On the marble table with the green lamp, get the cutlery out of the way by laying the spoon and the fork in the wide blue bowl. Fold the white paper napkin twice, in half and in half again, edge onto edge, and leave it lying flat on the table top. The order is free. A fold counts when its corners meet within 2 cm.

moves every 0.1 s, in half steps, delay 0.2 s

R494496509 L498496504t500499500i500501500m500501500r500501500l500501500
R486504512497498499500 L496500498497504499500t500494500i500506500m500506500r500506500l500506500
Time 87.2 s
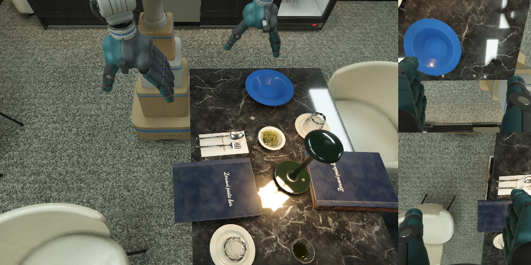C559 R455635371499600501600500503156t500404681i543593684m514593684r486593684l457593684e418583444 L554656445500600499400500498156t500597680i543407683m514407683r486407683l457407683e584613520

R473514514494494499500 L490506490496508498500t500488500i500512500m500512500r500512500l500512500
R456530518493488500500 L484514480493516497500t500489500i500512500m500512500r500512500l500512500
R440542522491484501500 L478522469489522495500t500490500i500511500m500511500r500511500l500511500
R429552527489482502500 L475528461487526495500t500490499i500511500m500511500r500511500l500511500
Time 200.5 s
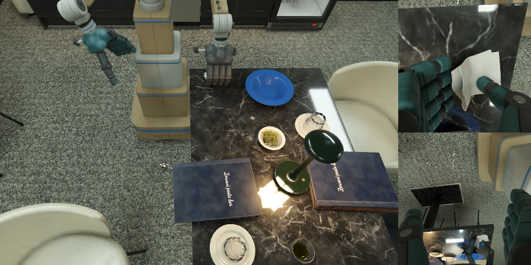C559 R413689451537593496512499599156t500404681i543593684m514593684r486593684l457593684e391630536 L525712456500599488498512599045t500537681i543466684m514466684r486466684l457466684e517629545

Lt500506500
hold
hold
hold
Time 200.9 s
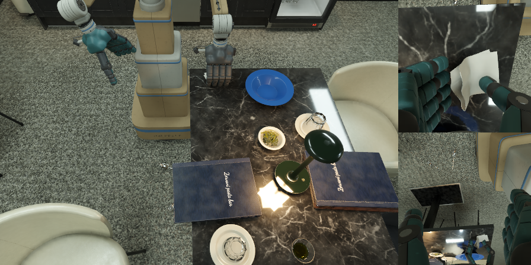C559 R413688451537593496512499599156t500404681i543593684m514593684r486593684l457593684e391630536 L524713457501599490498510599056t500542681i543460684m514460684r486460684l457460684e517629545

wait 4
L497494502
hold
hold
L498498501
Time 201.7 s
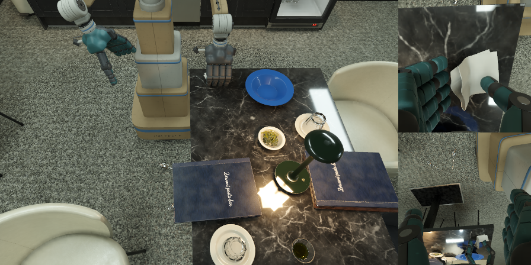C559 R413688451537593496512499599156t500404681i543593684m514593684r486593684l457593684e391630536 L524712457501599490498510599059t500544681i543459684m514459684r486459684l457459684e517629545

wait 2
L500496510500488500500
L499496520500476500500
L501498526500472500500
L502498523500474500500
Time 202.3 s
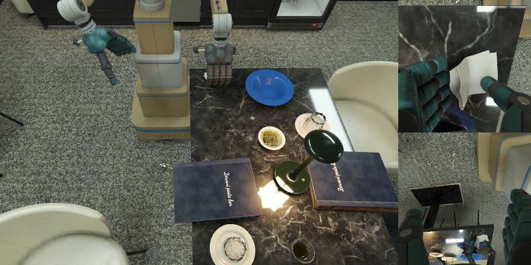C559 R413689451537593496512499599156t500404681i543593684m514593684r486593684l457593684e391630536 L525712458501599490492510599059t500544681i543459684m514459684r486459684l457459684e517629545

L498502518492484498500
L495504511481494496500i500499500m500499500r500499500l500499500
L496500512478500493500
L496494512481502494500t500499500i500501500m500501500r500501500l500501500
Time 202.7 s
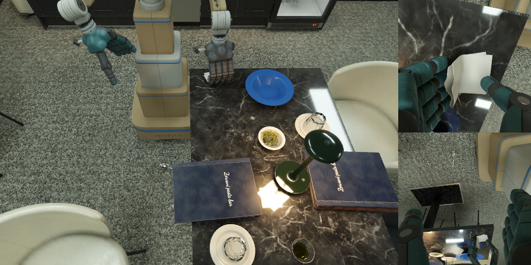C559 R413689451537593496512499599156t500404681i543593684m514593684r486593684l457593684e391630536 L525713462503599486476514596059t500544681i543459684m514459684r486459684l457459684e515628550

L495494511485500496500t500497499i500502499m500502499r500502499l500502499
L497496509486500497500t500493498i500504499m500504499r500504499l500504499
L498496508488500496500t500486497i500506499m500506499r500506499l500506499
L497496509488500496500t500480496i500509499m500509499r500509499l500509499
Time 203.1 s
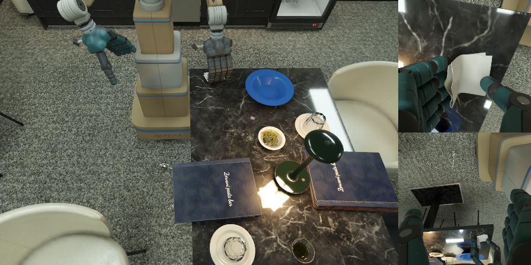C559 R413688451537593496512499599156t500404681i543593684m514593684r486593684l457593684e391630536 L524712464506596473477528593057t500543680i543460683m514460683r486460683l457460683e510626560

L497496509489500498500t500481496i500509499m500509499r500509499l500509499
L498496511491500497500t500485496i500509499m500509499r500509499l500509499
L497498509491500497500t500490498i500508499m500508499r500508499l500508499
L496498508492500498500t500496500
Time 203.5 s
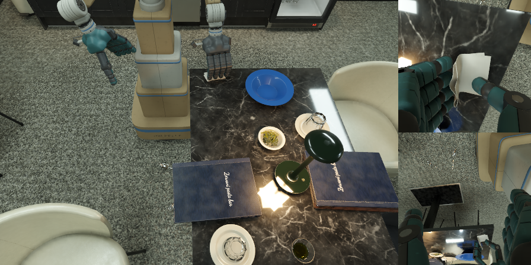C559 R413689451537593496512499599156t500404681i543593684m514593684r486593684l457593684e391630535 L524712465508593465478536591030t500525677i543469682m514469682r486469682l457469682e507625566

L497498509493500497500t500509505i500496502m500496502r500496502l500496502
L497498509493500497500t500509505i500498502m500498502r500498502l500498502
L498498508494500499500t500506503i500498501m500498501r500498501l500498501
L498500508494500499500t500499501i500502500m500502500r500502500l500502500
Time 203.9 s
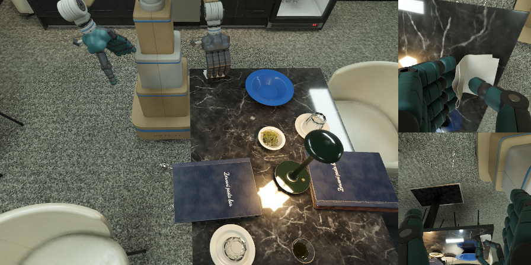C559 R413689451537593496512499599156t500404681i543593684m514593684r486593684l457593684e391630535 L524712467510591460479541588024t500523678i543473683m514473683r486473683l457473683e504623570

L497500507494500499500t500500501i500504500m500504500r500504500l500504500
L496500508t500496499i500502499m500502499r500502499l500502499
L497500507497500499500t500488497i500505499m500505499r500505499l500505499
L497500507t500481493i500508498m500508498r500508498l500508498
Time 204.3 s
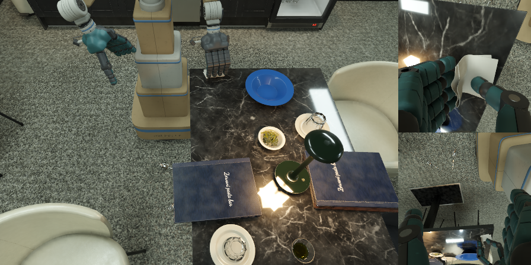C559 R413688451537593496512499599156t500404681i543593684m514593684r486593684l457593684e391630535 L523713468510589456479545587025t500526680i543474683m514474683r486474683l457474683e502622572

hold
Lt500488496i500506499m500506499r500506499l500506499
Lt500496500
Lt500512506i500500502m500500502r500500502l500500502
